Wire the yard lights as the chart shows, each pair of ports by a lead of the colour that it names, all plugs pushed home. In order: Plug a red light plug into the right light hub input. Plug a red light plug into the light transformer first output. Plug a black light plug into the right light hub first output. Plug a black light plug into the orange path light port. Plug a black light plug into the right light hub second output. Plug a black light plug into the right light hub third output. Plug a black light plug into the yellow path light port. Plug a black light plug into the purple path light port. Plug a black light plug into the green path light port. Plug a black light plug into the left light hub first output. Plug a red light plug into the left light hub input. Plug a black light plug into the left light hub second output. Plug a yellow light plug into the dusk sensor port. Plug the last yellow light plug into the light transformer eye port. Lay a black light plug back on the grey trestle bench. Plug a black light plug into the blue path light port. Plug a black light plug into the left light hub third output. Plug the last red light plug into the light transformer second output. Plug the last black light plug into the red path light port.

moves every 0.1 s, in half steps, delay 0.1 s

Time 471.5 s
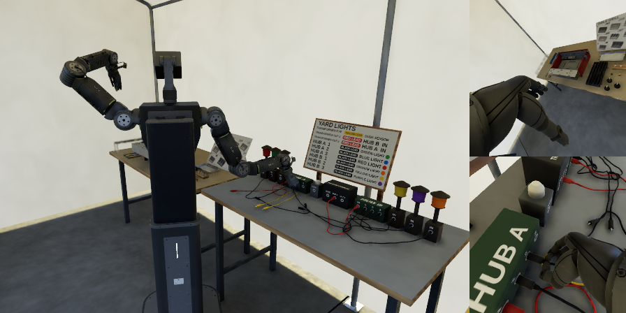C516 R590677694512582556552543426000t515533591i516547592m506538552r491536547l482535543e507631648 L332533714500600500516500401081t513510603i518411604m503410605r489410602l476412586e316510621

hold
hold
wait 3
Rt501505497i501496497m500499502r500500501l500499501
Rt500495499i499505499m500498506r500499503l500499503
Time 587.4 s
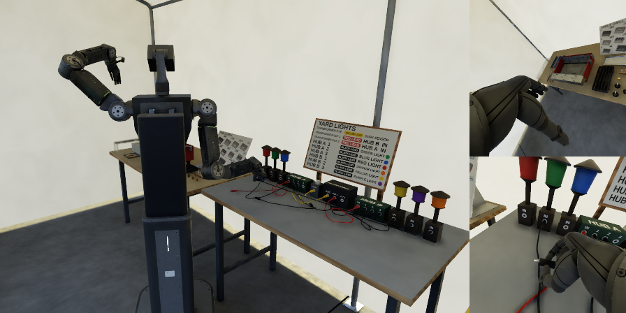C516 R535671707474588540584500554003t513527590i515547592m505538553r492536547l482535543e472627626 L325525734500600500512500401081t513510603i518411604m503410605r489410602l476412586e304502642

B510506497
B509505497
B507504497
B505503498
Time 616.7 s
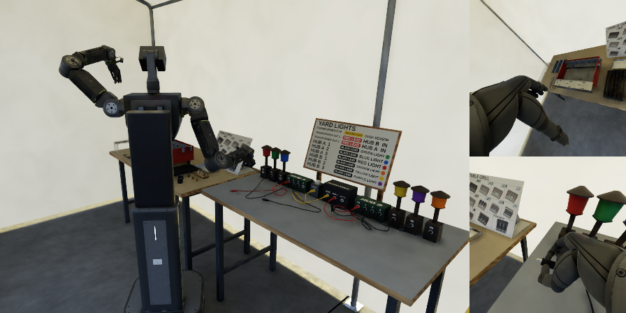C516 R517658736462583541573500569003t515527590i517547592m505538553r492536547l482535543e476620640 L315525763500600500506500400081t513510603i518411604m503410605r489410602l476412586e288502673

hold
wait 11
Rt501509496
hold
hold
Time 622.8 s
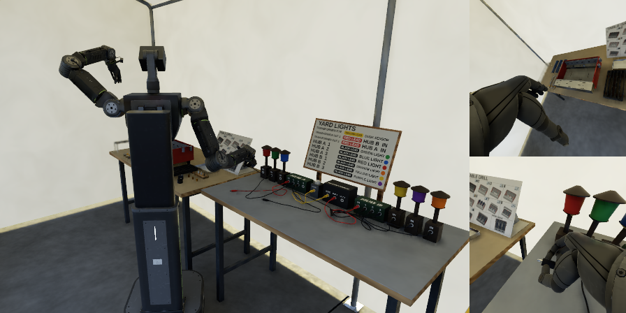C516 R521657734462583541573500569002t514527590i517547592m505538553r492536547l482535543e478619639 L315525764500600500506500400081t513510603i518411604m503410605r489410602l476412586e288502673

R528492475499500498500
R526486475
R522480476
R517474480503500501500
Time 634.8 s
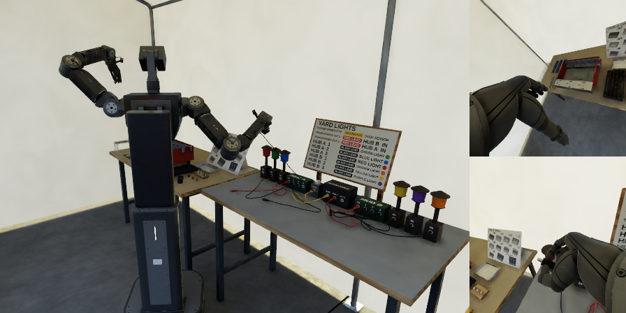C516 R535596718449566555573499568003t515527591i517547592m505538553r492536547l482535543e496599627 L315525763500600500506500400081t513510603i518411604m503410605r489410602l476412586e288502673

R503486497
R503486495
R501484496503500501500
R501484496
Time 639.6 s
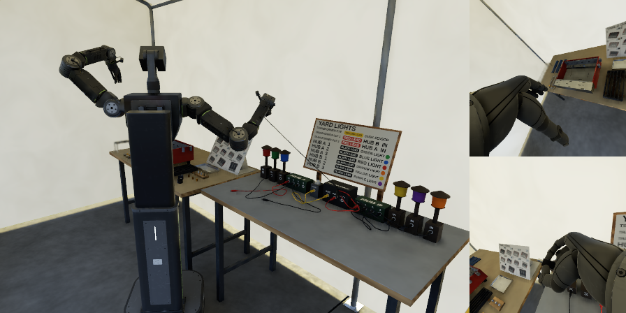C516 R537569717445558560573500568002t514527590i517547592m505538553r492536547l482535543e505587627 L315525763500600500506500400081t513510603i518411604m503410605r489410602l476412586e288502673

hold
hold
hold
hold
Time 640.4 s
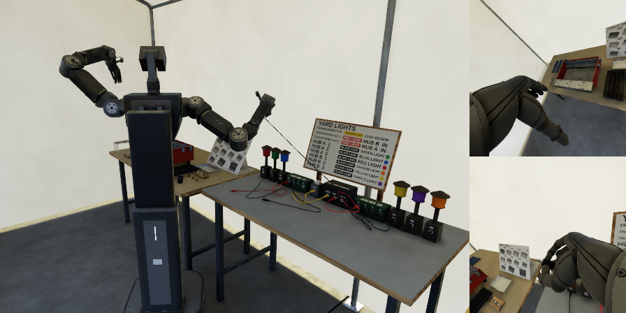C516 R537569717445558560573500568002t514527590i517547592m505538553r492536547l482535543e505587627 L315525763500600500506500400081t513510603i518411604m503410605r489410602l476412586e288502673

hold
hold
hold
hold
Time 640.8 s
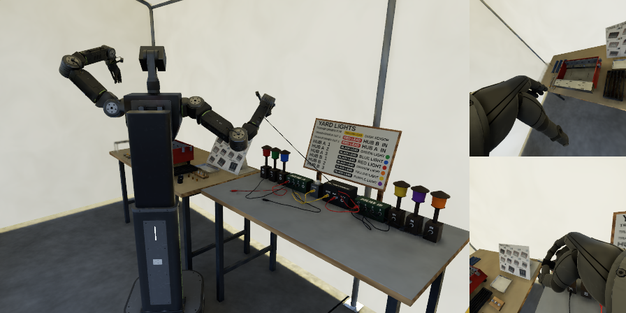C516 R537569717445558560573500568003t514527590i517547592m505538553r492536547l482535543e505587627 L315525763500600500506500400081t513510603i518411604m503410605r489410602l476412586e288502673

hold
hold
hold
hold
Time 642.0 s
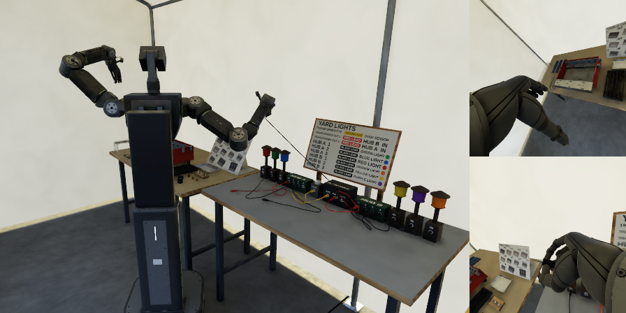C516 R537569717445558560573500568002t514528590i518547592m505538553r492536547l482535543e505587627 L315525763500600500506500400081t513510603i518411604m503410605r489410602l476412586e288502673

hold
hold
R495500497
R492504494500498500500
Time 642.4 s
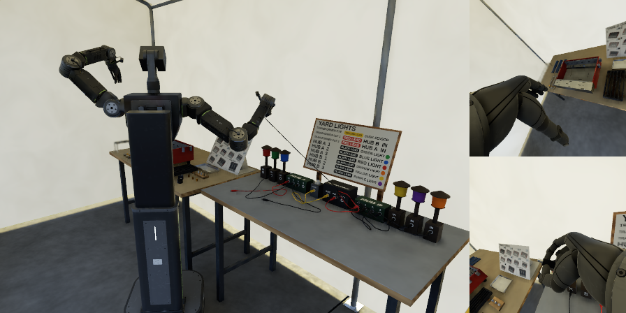C516 R537569717445558560573500568002t514528590i518547592m505538553r492536547l482535543e505587627 L315525763500600500506500400081t513510603i518411604m503410605r489410602l476412586e288502673

R488510489
R483516485
R479522479499498498500
R476526476499496498500
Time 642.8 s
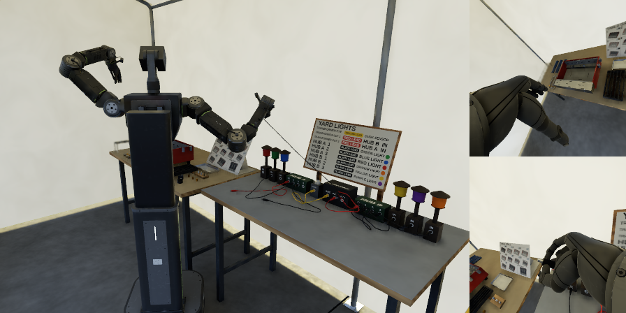C516 R535572715444558559573500568002t514528590i518547592m505538553r492536547l482535543e503589626 L315525763500600500506500400081t513510603i518411604m503410605r489410602l476412586e288502673

R475528472497496499500
R474528470497496499500
R475530472497496499500
R475532474
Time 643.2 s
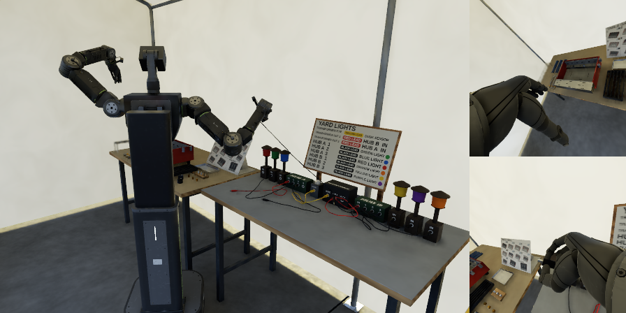C516 R531577711444559558572500570002t514528590i518547592m505538553r492536547l482535543e498592623 L315525763500600500506500400081t513510603i518411604m503410605r489410602l476412586e288502673

R477532474497496499500
R478534476e466502471
R478534476497496499500t503509496i499491495e465490463
R480534475e464492465
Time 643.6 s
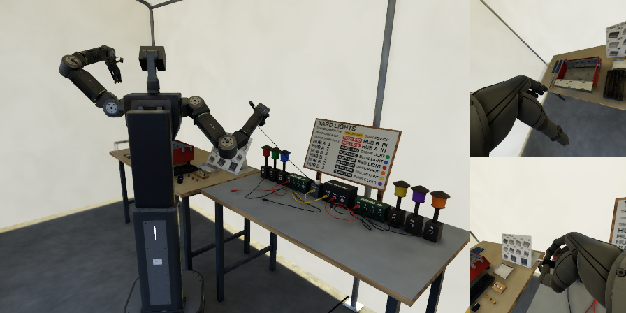C516 R527583707443560556570500571002t514528590i518547592m505538553r492536547l482535543e492595619 L315525763500600500506500400081t513510603i518411604m503410605r489410602l476412586e288502673

R481534472497498497500
R483534474
R484536476497498497500
R484536476
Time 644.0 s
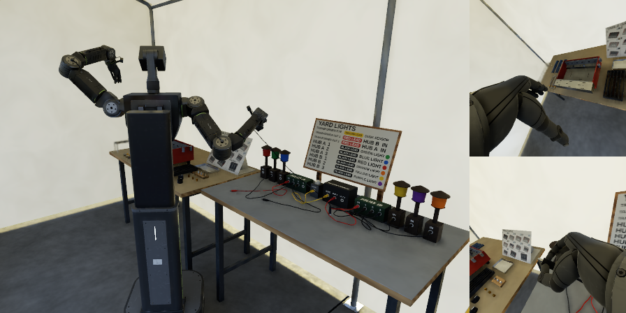C516 R523589702444562555570500572002t515528590i515547592m505538553r492536547l482535543e486595614 L315525763500600500506500400081t513510603i518411604m503410605r489410602l476412586e288502673

R485538473
R485536473497498499500
R486532477
R488526481
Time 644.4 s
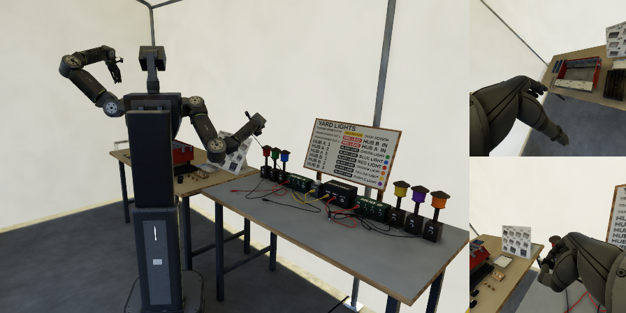C516 R521596698444563554569500573002t515528590i515547592m505538553r492536547l482535543e479598612 L315525763500600500506500400081t513510603i518411604m503410605r489410602l476412586e288502673

R491520486499498498500
R494514489
hold
hold
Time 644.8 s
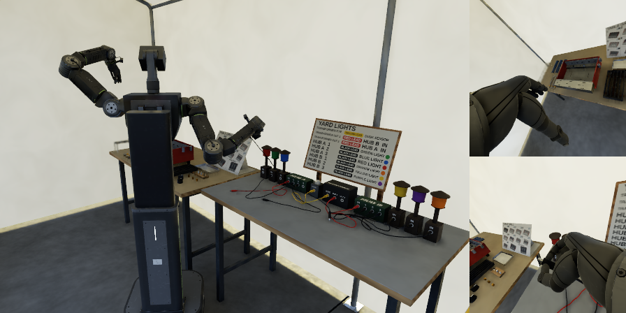C516 R519599695444564553568499573002t515528590i515547592m505538553r492536547l482535543e475599612 L315525763500600500506500400081t513510603i518411604m503410605r489410602l476412586e288502673

R499500498
Rt500509496
hold
hold
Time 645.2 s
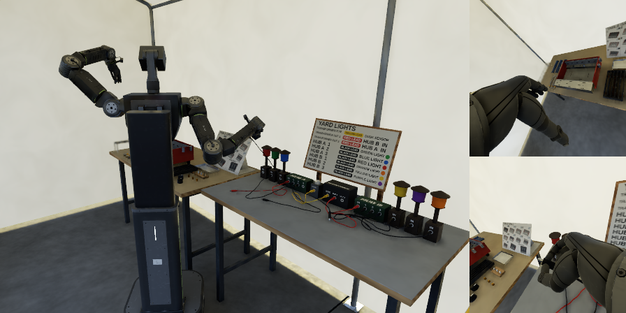C516 R519599695444564553568499573002t515528590i515547592m505538553r492536547l482535543e475599611 L315525763500600500506500400081t513510603i518411604m503410605r489410602l476412586e288502673

hold
hold
R501500502
hold
hold
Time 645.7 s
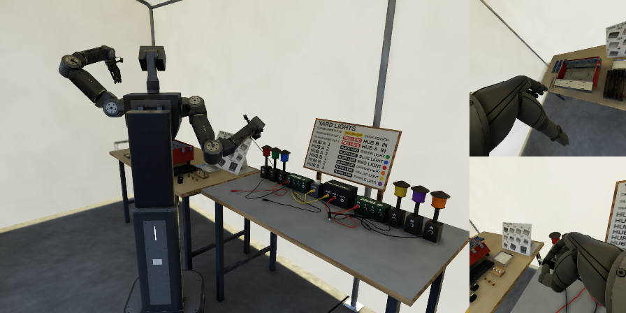C516 R519599695444564553568499573002t514528590i515547592m505538553r492536547l482535543e475599611 L315525763500600500506500400081t513510603i518411604m503410605r489410602l476412586e288502673

hold
R503498495500504500500
R505494490501508502500
R509490482503514501500
R511486476503518503500
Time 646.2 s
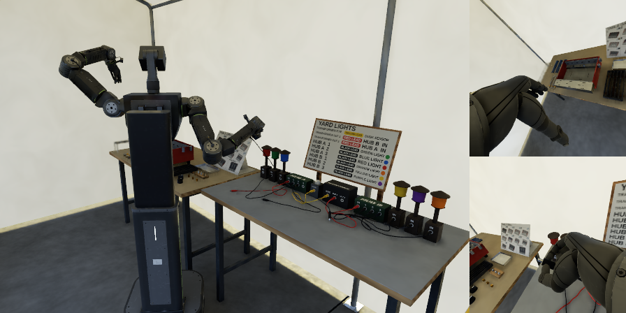C516 R520599694445563554570500571002t514528590i515547592m505538553r492536547l482535543e474599611 L315525763500600500506500400081t513510603i518411604m503410605r489410602l476412586e288502673

R516484470503524503500
R520480464504528505500
R521478462506530505500
R523474461506530505500
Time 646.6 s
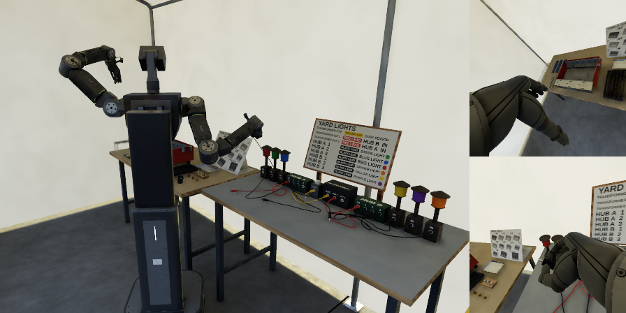C516 R523596689452561563580500560002t514528590i515547592m505538553r492536547l482535543e470599609 L315525763500600500506500400081t513510603i518411604m503410605r489410602l476412586e288502673

R523474461508530504500
R525474461507530502500
R525472459507530502500e474508498
R525470459508532504500e479516507
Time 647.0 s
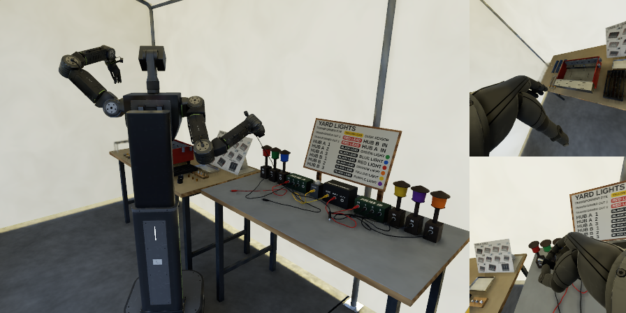C516 R528591683464557573589499545002t514528590i515547592m505538553r492536547l482535543e465598607 L315525763500600500506500400081t513510603i518411604m503410605r489410602l476412586e288502673

R525470459508532504500t500508497i502490494e481516506
R525468461508530504500e484508503
R528468462507530502500e489510506
R530466461509530501500e497514511
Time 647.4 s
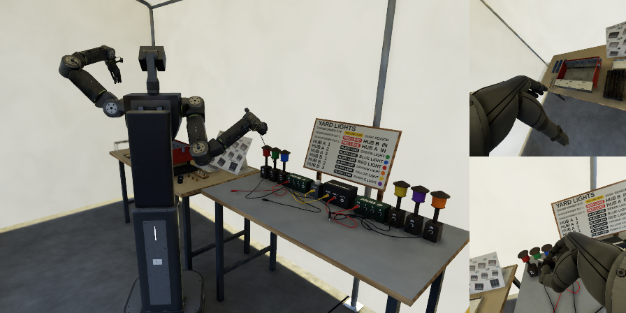C516 R533585676477553581596500527002t513528590i515547592m505538553r492536547l482535543e461600608 L315525763500600500505500400081t513510603i518411604m503410605r489410602l476412586e288502673

R532464463509530501500e501512508
R532460463509530501500
R531458465509530501500
R531458465510532499500e505502503
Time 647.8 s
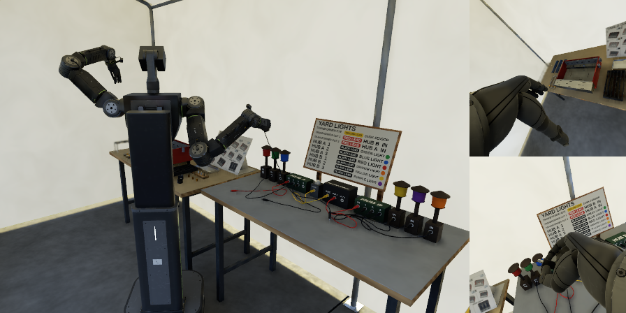C516 R539579669492549587600500509002t512528590i515547592m505538553r492536547l482535543e461601609 L315525763500600500506500400081t513510603i518411604m503410605r489410602l476412586e288502673

R532458467510532499500e514512512
R532456467510530499500e519510513
R535454466510530499500
R537454465510530499500
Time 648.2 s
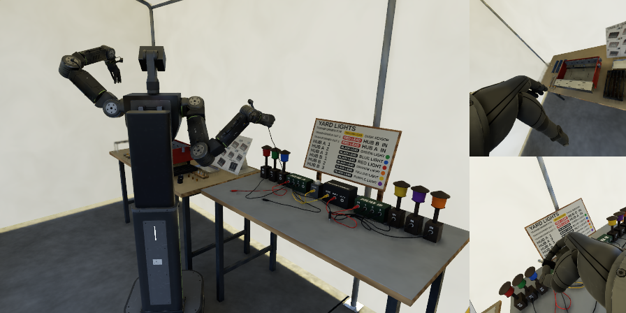C516 R545571664508544590600500491002t512528590i515547592m505538553r492536547l482535543e463602609 L315525763500600500505500400081t513510603i518411604m503410605r489410602l476412586e288502673

R539454463510532497500e521492500
R539456463510530497500e531504513
R540456462510530497500e536504514
R541456464510530497500
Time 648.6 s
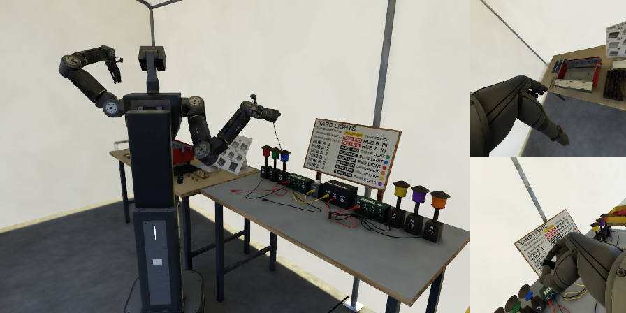C516 R553562656527538589596500471002t512528590i515547592m505538553r492536547l482535543e469601610 L315525763500600500506500400081t513510603i518411604m503410605r489410602l476412586e288502673

R542456466510532497500
R540458466511532494500
R542458466509532495500
R544460465509532495500
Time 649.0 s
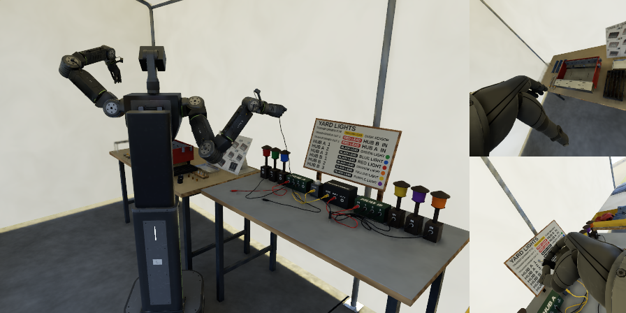C516 R560555651542532585590500456002t512528590i515547592m505538553r492536547l482535543e472599610 L315525763500600500505500400081t513510603i518411604m503410605r489410602l476412586e288502673

R545464463508532493500
R546470460508532493500
R546472460506530494500
R544472461506532494500
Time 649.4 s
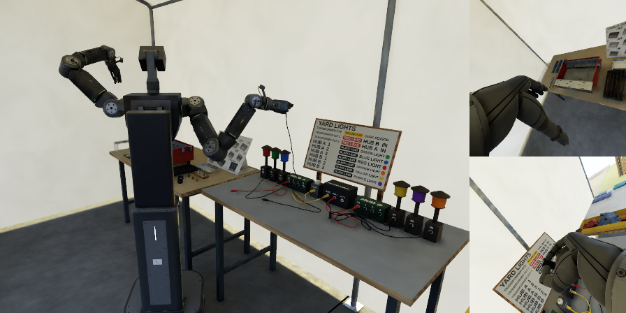C516 R568549644558527577580500440002t512528590i515547592m505538553r492536547l482535543e478596611 L315525763500600500505500400081t513510603i518411604m503410605r489410602l476412586e288502673

R542472461505532494500
R543474463505532494500
R545476465505532494500
R550476465504532492500
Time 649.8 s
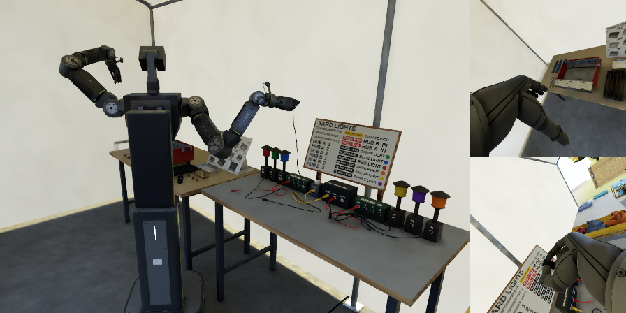C516 R576544637572522566567500426002t512527590i515547592m505538553r492536547l482535543e483594612 L315525763500600500505500400081t513510603i518411604m503410605r489410602l476412586e288502673

R554476466502532493500
R556476465502532493500
R558476463502532493500
R558476463502532493500
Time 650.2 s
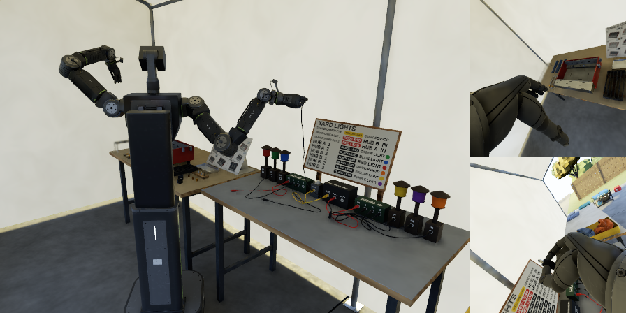C516 R586539630584518552553499415002t512527590i515547592m505538553r492536547l482535543e490592615 L315525763500600500505500400081t513510603i518411604m503410605r489410602l476412586e288502673

R558478463501530491500
R559480462501530489500e552492546
R561482462501528489500t503509496i502491495e554492550
R564482463501526489500e550484547
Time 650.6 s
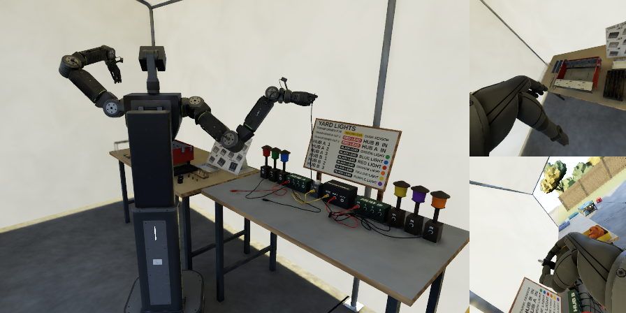C516 R597535623592513536537497407002t512527590i516547592m505538553r492536547l482535543e498589620 L315525763500600500505500400081t513510603i518411604m503410605r489410602l476412586e288502673

R567484466501524489500e544476539
R566486469500520487500e541472535
R564488469498518486500e537472532
R563490467497518484500e536472533
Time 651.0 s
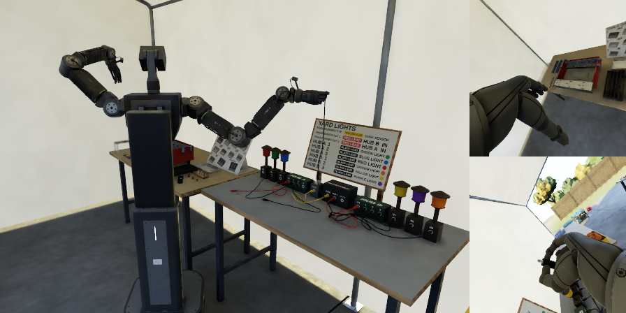C516 R609532616597506524525496403002t513528590i518547592m505538553r492536547l482535543e506585627 L315525763500600500505500400081t513510603i518411604m503410605r489410602l476412586e288502673

R566490469494516481500
R568494470492514482500
R561496474493510483500
R552498477493508485500
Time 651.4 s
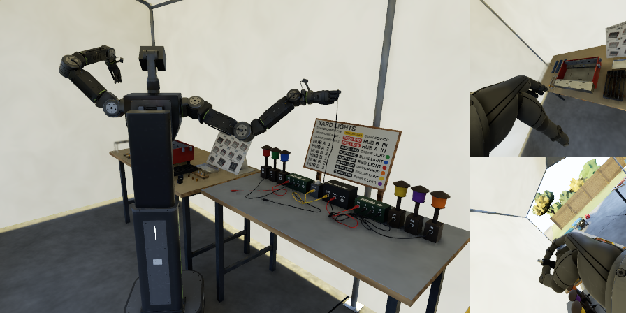C516 R622530610599495515515490402002t513528590i518547592m505538553r492536547l482535543e514577635 L315525763500600500505500400081t513510603i518411604m503410605r489410602l476412586e288502673

R536498482494506487500
R525498488495504491500
R513498494
hold
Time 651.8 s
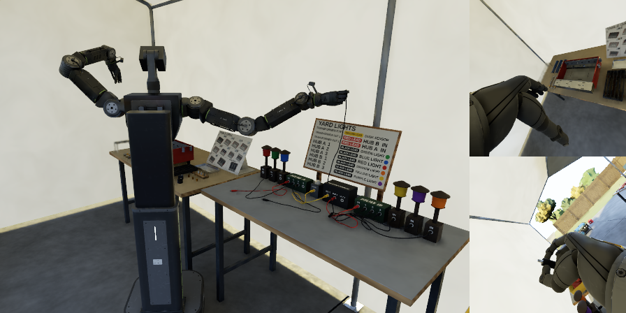C516 R628530608599490513512487402002t513528590i518547592m505538553r492536547l482535543e517574638 L315525763500600500505500400081t513510603i518411604m503410605r489410602l476412586e288502673

hold
R497498499t504509496
hold
hold
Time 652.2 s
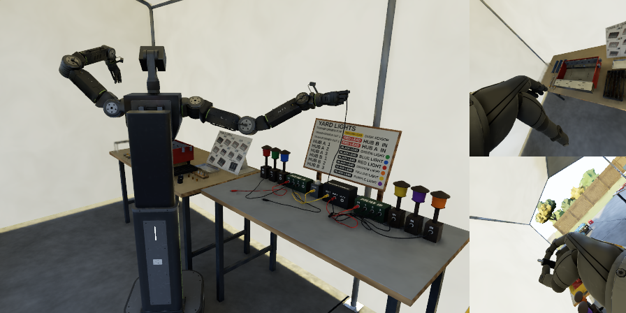C516 R628530607599490513511486402002t514528590i518547592m505538553r492536547l482535543e518573639 L315525763500600500506500400081t513510603i518411604m503410605r489410602l476412586e288502673

hold
hold
hold
R494496500
hold
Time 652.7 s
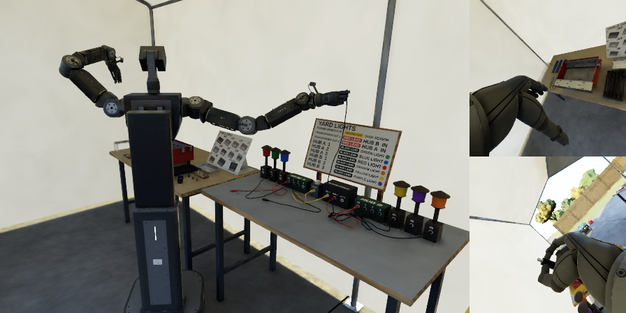C516 R628530607599490513511486402002t515528590i518547592m505538553r492536547l482535543e518573639 L315525763500600500506500400081t513510603i518411604m503410605r489410602l476412586e288502673

hold
hold
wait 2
R497496499497500499500
R497492499
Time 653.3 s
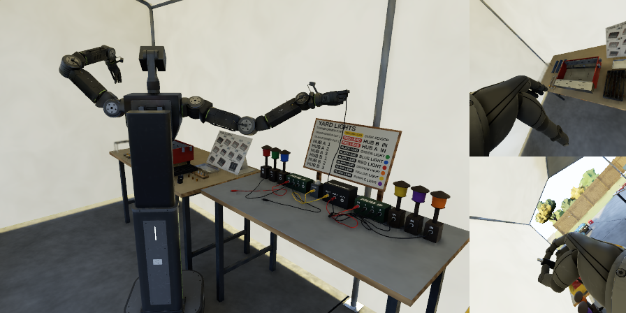C516 R628530607599490513511486402002t515528590i518547592m505538553r492536547l482535543e518573639 L315525763500600500506500400081t513510603i518411604m503410605r489410602l476412586e288502673

R496488501497500497500
R496486501499500496500
R496486501499500496500
R496486501499500496500
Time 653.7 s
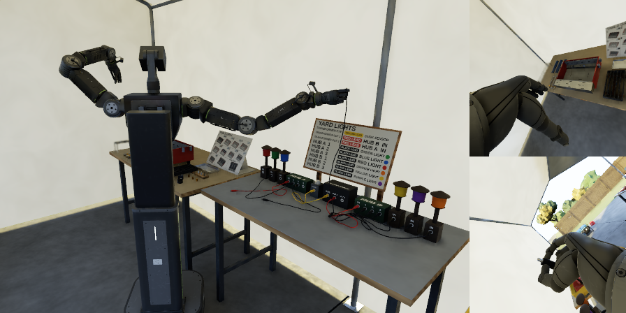C516 R628528608598488513511485402002t515528590i518547592m505538553r492536547l482535543e518572639 L315525763500600500506500400081t513510603i518411604m503410605r489410602l476412586e288502673

R496484501499502496500
R496484501496502495500
R496484501
R496484501497500497500
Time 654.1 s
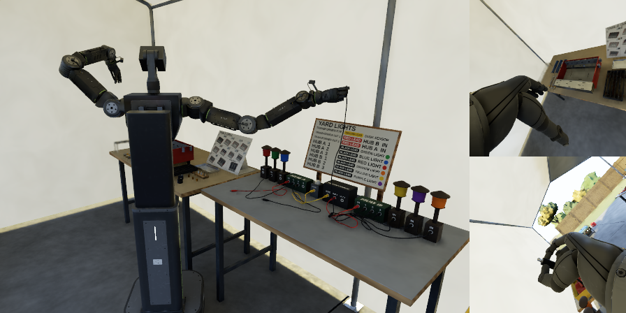C516 R628526608598486512510483402002t515528590i518547592m505538553r492536547l482535543e518572640 L315525763500600500506500400081t513510603i518411604m503410605r489410602l476412586e288502673

R496484501499500496500
R496484501498500494500
R496482501
R496482501497500497500
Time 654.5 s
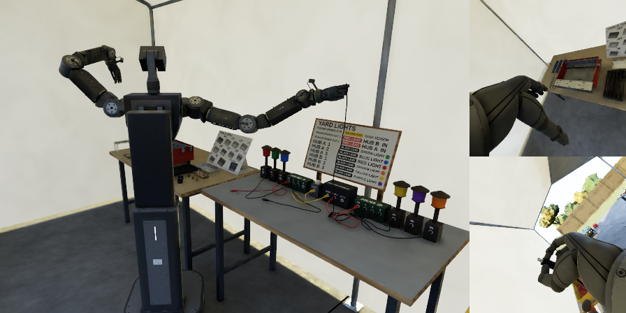C516 R628524608598484513509481402002t515528590i518547592m505538553r492536547l482535543e519571640 L315525763500600500506500400081t513510603i518411604m503410605r489410602l476412586e288502673

R496484501497500497500
R496484499497502497500
R495484497498502494500
R496484499
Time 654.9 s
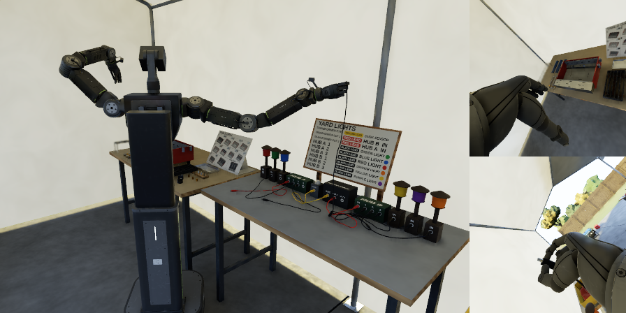C516 R627521608598482512508480402002t515528590i518547592m505538553r492536547l482535543e519569641 L315525763500600500506500400081t513510603i518411604m503410605r489410602l476412586e288502673

R496486499499500496500
R498486501497500497500
R498484501497500497500
R498484501496500495500
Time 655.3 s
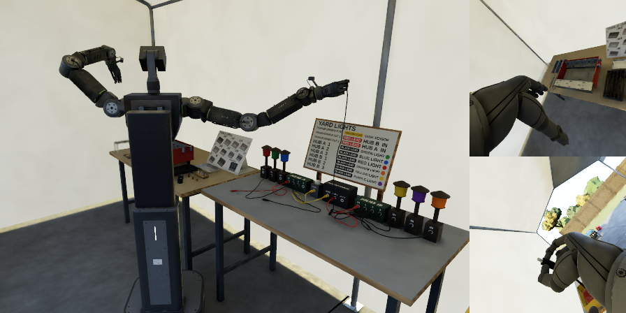C516 R627519608597480512508478403002t515528590i518547592m505538553r492536547l482535543e520569641 L315525763500600500506500400081t513510603i518411604m503410605r489410602l476412586e288502673

R498484501e501490497
R498484501497500497500t503509496i499491494
R498484501499500496500
R497484499499500496500
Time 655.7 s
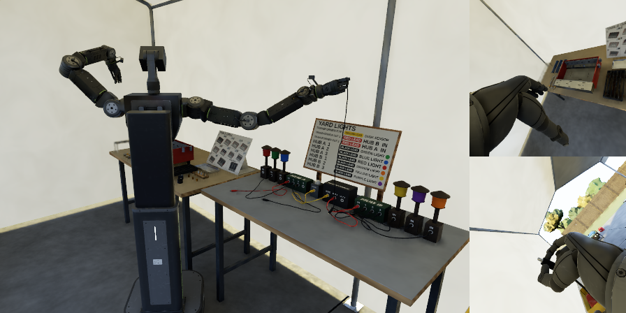C516 R628516609597479513508476403002t516527590i516547592m505538553r492536547l482535543e520567641 L315525763500600500506500400081t513510603i518411604m503410605r489410602l476412586e288502673

R496484501498500494500i501492496
R496484501
R496486499497502497500
R496486499497502497500
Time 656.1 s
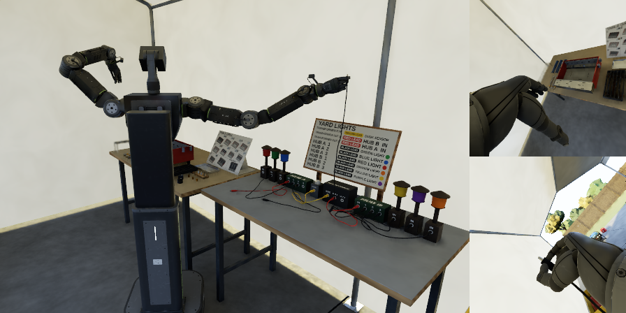C516 R628513609596476513507475403002t517527590i515547592m505538553r492536547l482535543e521565642 L315525763500600500506500400081t513510603i518411604m503410605r489410602l476412586e288502673

R496488499
R496490499
R496494499499500498500
hold
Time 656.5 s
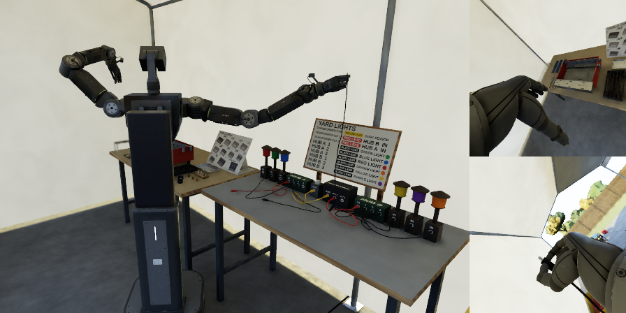C516 R628512609596475513506474404002t517527590i515547592m505538553r492536547l482535543e521564643 L315525763500600500506500400081t513510603i518411604m503410605r489410602l476412586e288502673

Rt500509496i502492495
hold
hold
hold
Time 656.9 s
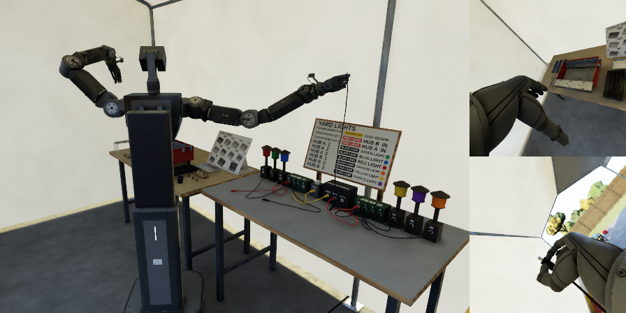C516 R627512609596475513506474404002t516527590i517547592m505538553r492536547l482535543e521564643 L315525763500600500506500400081t513510603i518411604m503410605r489410602l476412586e288502673

hold
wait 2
R497496499
hold
L497498499
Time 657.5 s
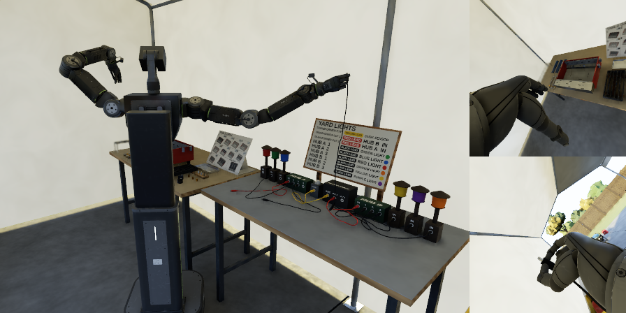C516 R628512609596475513506474404002t516527590i517547592m505538553r492536547l482535543e521564643 L315525763500600500506500400081t513510603i518411604m503410605r489410602l476412586e288502673

R496494499t499509496i500491494
Re499496496 L496496499e500494500
R496492499 L496494499e498492501
R497492499 L496494499e498492501
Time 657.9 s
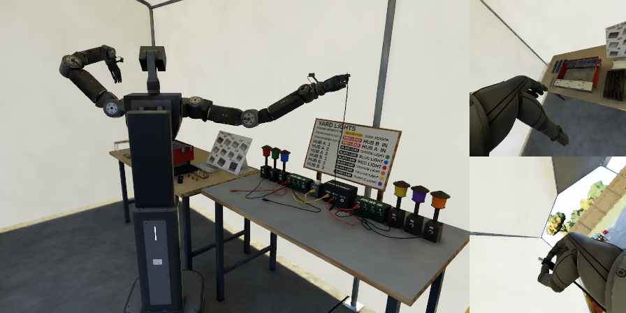C516 R627512609596475513506474404002t515527590i515547592m505538553r492536547l482535543e521564643 L315525763500600500506500400081t513510603i518411604m503410605r489410602l476412586e288502673

R497490499 L497494499e500492500
R497490499 L497492499e500492500
R496488499 L497490499e500490500
R496488499 L496490499e500490500
